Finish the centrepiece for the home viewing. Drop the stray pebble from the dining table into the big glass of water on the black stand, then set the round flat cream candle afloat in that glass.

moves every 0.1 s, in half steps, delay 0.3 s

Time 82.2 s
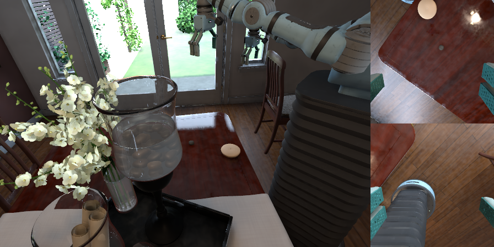C534 R591602556500600500570500572120e632563516 L517562479500600500430500428120e558524439

hold
R500504500 L500504500
R500514500e500514500 L500514500e500514500
R500528500e500530500 L500528500e500528500
R501544498e500544500 L501544498e499548502
R500552500e500550500 L501552498e496562503
R500554500e501552498 L500556500e498562504
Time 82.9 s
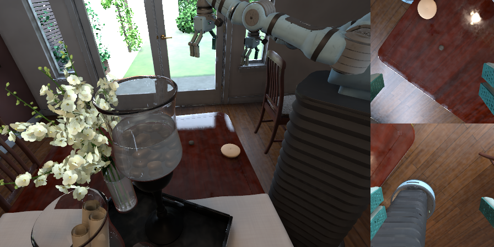C534 R591604556500600500570500572120e632564516 L517565479500600500430500428120e558525440

R500550500e500550500 L503552499e499554502
R500544500e500546500 L503544499e500544500
R501546498e500546500 L504544497e500546500
R501544498e500546500 L503546499e500546500
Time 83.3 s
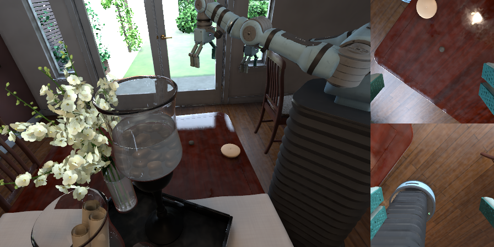C534 R591615556500600500570500572120e632575516 L517576479500600500430500428120e558537440

R500546500e500548500 L501546498e500548500
R500546500e500546500 L501546498e500546500
R500540500e500544500 L501538498e501536498
R500524500e499532502 L501526498e504520497
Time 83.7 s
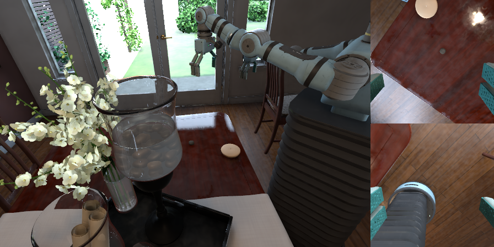C534 R591625556500600500570500572120e632585516 L517586479500600500430500428120e558547440

hold
hold
R501500498
hold
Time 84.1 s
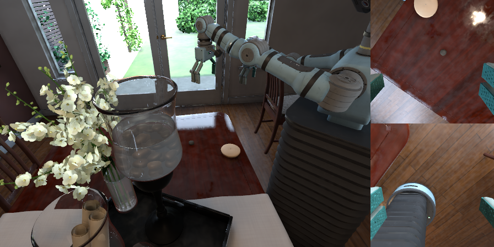C534 R591632556500600500570500572120e632593516 L517593479500600500430500428120e558554439

L499502502
L499504502
L499506502501494498500
L497512501505488496496
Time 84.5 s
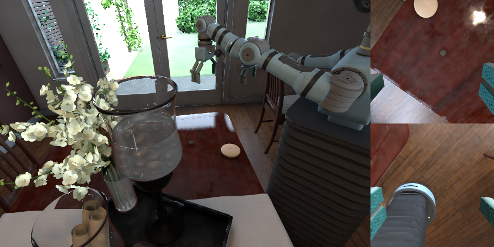C534 R591632555500600500570500572120e632593516 L517592479500600500430500428120e558554439

L493524501506478492500
L488536501510468489492e477534492
L484546501513456484500e473548486
L483554502515448481495e472556485
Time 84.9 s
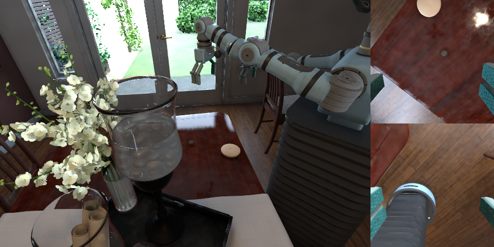C534 R591632556500600500570500572120e632593516 L517594479502600502435503424118e558554439

L481558501515444481500
L484558501513444480495
L485558499514444478500
L485558499512444477495
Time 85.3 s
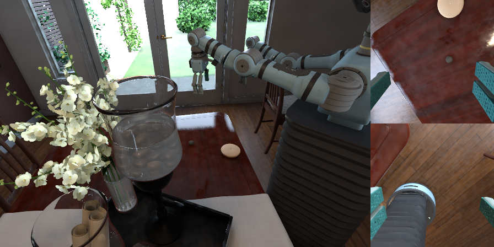C534 R591632556500600500570500572120e632593516 L514604480511599513464516408107e553563436

L484560496512444477500
L484558496512444477495
L484556496514444478500
L487556495512444477495
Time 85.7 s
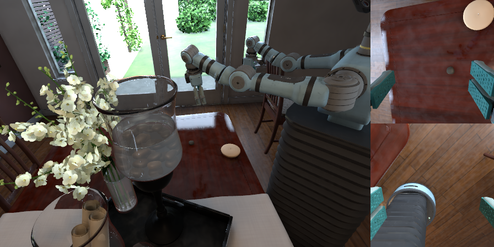C534 R591632555500600500570500572120e632593516 L511616480519594527507526404098e548576432

L488556494511444479500
L488556494511444479495
L489556492512444477500
L490556493514444478496
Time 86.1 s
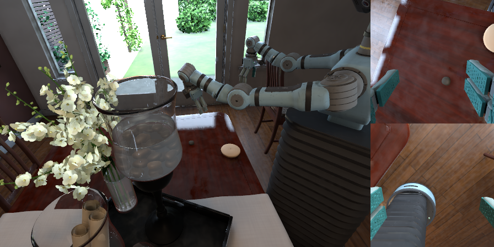C534 R591632555500600500570500572120e632593516 L507628479519588543549529418089e546591425

L490556493514444478500
L491556491514444478495
L491556491514442478500
L493556492515442481495
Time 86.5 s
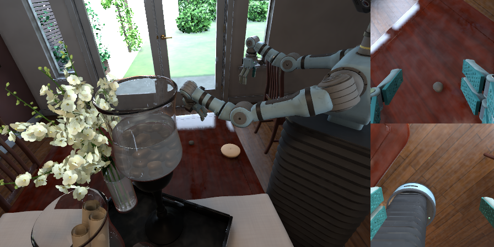C534 R591632555500600500570500572120e632593516 L505640478513582556582524447080e548606416

L493554492516444482500
L492556489516444482495
L493554487517444480500
L493554487519444481496
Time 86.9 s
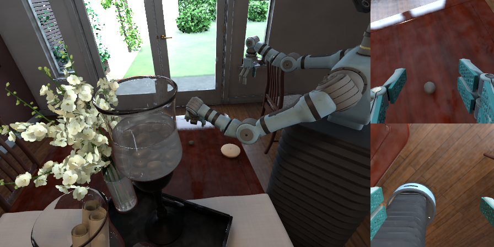C534 R591632555500600500570500572120e632593516 L503651476499575566598513487071e553619407

L493552487520444483500
L493550487520446483497
L494542490518454487500
L496536491514462490500
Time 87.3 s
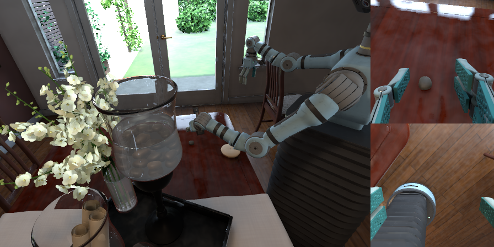C534 R591632555500600500570500572120e632593516 L502662473481567572596497528062e560629399

L497524494510474494500
L497514496506484497500
hold
L500502500500498500503
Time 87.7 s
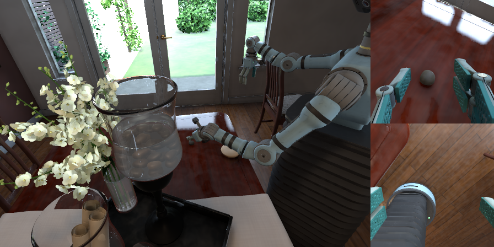C534 R591632555500600500570500572120e632593516 L501671471466561571582483554059e568635394

hold
hold
L500500500500500500496
hold
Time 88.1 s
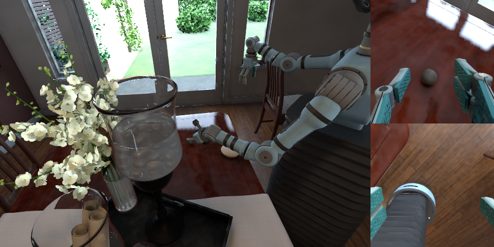C534 R591632555500600500570500572120e632593516 L500672471463561571579481558062e570637394

hold
hold
L499506502
L497514505500500500494
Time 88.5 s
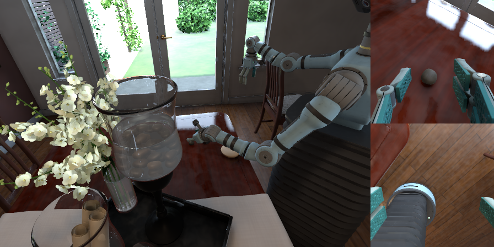C534 R591632555500600500570500572120e632593516 L500672471463561571579481558058e570637394

L495528513
L493540519500500500495
L492546520
L492544520
L493538519
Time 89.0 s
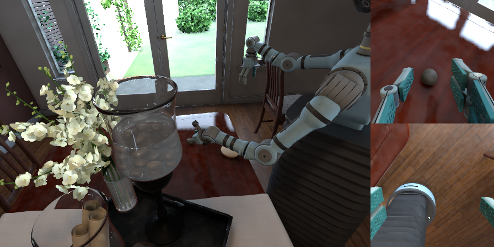C534 R591632555500600500570500572120e632593516 L500675472463560571579480558052e569636396

L493528514497500501497
L495520509
L498516508
L498508504
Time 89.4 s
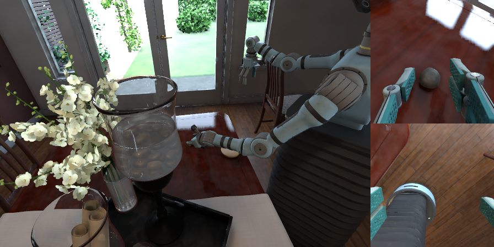C534 R591632556500600500570500572120e632594516 L498684477464560571579480557048e567634404

hold
hold
hold
hold
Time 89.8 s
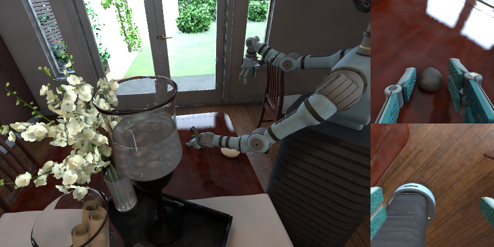C534 R591632555500600500570500572120e632594516 L497688479464561571580481557045e566631408

L500500500500500500484
hold
hold
R500500500
hold
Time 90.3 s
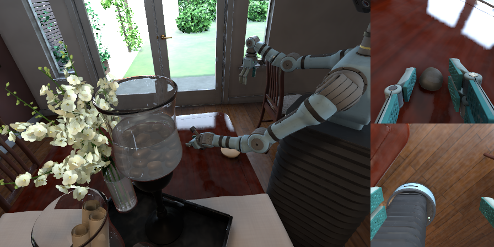C534 R591632555500600500570500572120e632593516 L497688478464561570580481558043e566631408

hold
L498490499
L496478498
L493454492
L488434485501502503500
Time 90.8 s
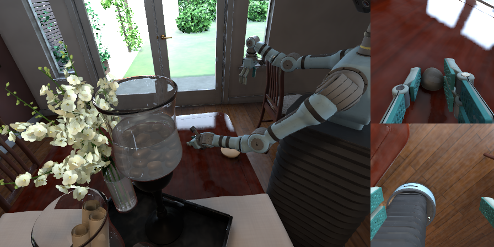C534 R591632555500600500570500572120e632593516 L497687478464561571580481557032e566631408

L478414473500504504500
L470406462500504504500
L465398455500504504500
L465400455500506504500
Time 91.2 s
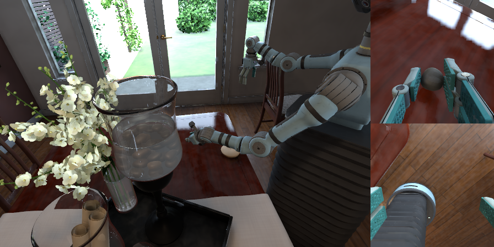C534 R591632556500600500570500572120e632593516 L495677476463561570580482557032e566633403

L466396453497506505500
L468396454497504505500
L469394455495502504500
L469394455495502504500
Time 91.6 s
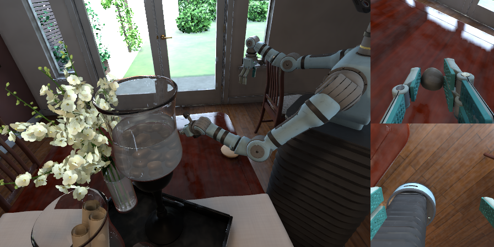C534 R591632555500600500570500572120e632593516 L488656467463561571582485555032e560629394

L469394455495500504500
L470394453495500504500
L472394454495498506500
L474394455495496506500
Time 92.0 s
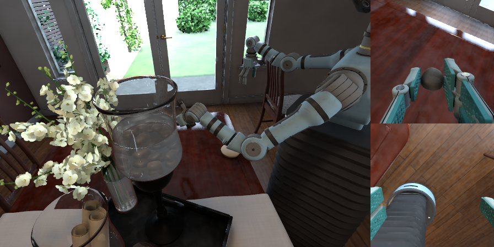C534 R591632556500600500570500572120e632593516 L482635457462562569583490555032e552621387

L475392453495494506500
L478394452495494506500
L479392450495490506500
L480394451495488504500
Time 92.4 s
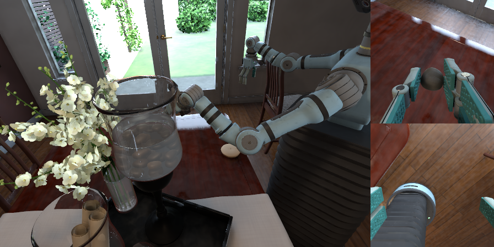C534 R591632555500600500570500572120e632593516 L476613447458563566582496557032e545610383

L483394450497486505500
L485394447497484505500
L488396444497482505500
L489396443500480504500
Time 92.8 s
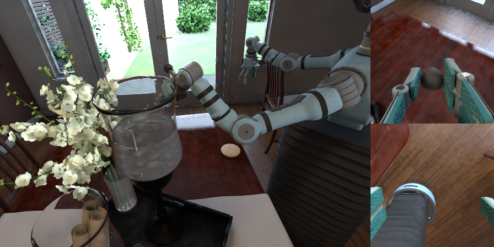C534 R591632555500600500570500572120e632593516 L472591437452564560578500562032e539598383

L493398440501478503500
L495398436503476504500
L496402435503474504500
L497404428504472502500
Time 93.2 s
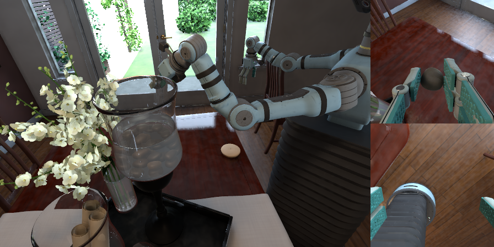C534 R591632555500600500570500572120e632593516 L470570425443563553569503572032e536585385

L500410423504468502500
L502414418505466503500
L503422409505462503500
L504432401504460500500
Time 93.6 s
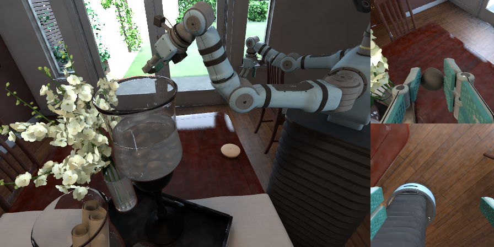C534 R591632556500600500570500572120e632594516 L469550411434561543556501583032e535570387

L505448395501460498500
L506462390499458497500
L506480390497458496500
L505496392497460496500
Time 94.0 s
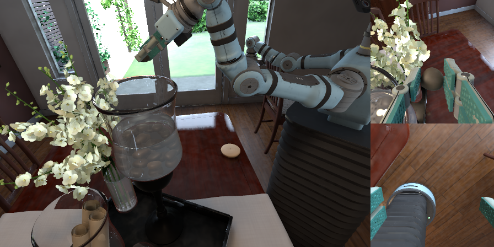C534 R591632556500600500570500572120e632593516 L469535392425560528533497594032e538556386

L504508403495464497500
L503516416495468497500
L503514443495478497500
L502510465497486496500
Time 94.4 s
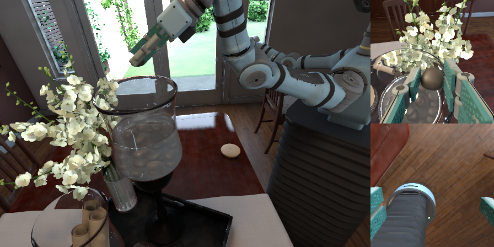C534 R591632556500600500570500572120e632593516 L470533369422563506506497600032e540549382

L501504485
hold
L503498499499498502500
L502498501
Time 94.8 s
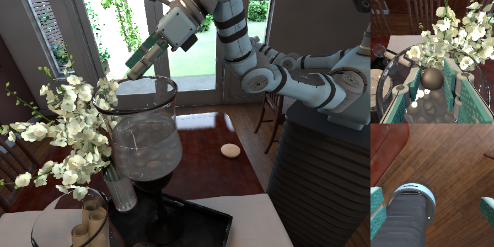C534 R591632555500600500570500572120e632593516 L471535359424565495492499600032e540550379

hold
L500502500
L497508501500500496500
L491518500500500491500
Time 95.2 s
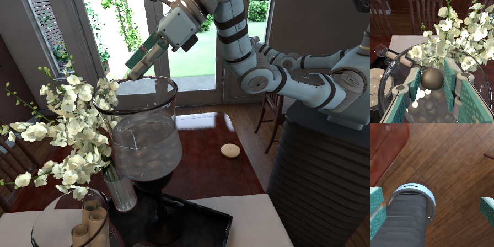C534 R591632555500600500570500572120e632593516 L471535358423564494491500600032e540550379

L484536501501500485500
L477554501501500480500
L474568502502500479500
L477572501502500479500
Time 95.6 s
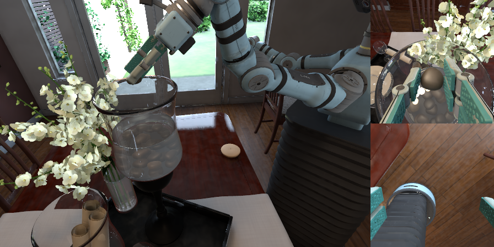C534 R591632555500600500570500572120e632593516 L469538358426567494491500600032e541549379

L484570501502500479500
L488568501501502480500
L495548502500500487500
L499530502502500492519
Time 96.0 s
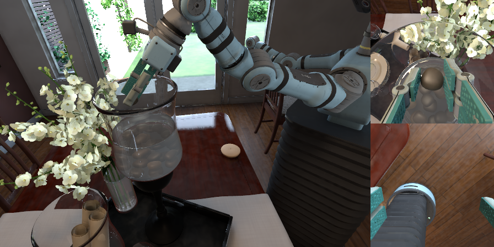C534 R591632555500600500570500572120e632594516 L464552359438578495491500600032e541548378

L502514501
hold
L500500500
hold
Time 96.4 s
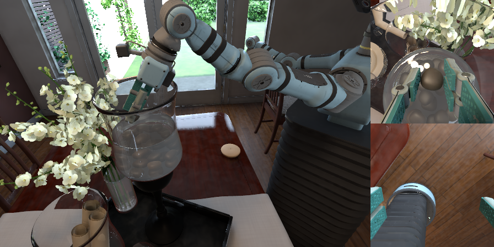C534 R591632555500600500570500572120e632594516 L463562359445584496492500600037e542547377

hold
hold
hold
L503490499499500502500
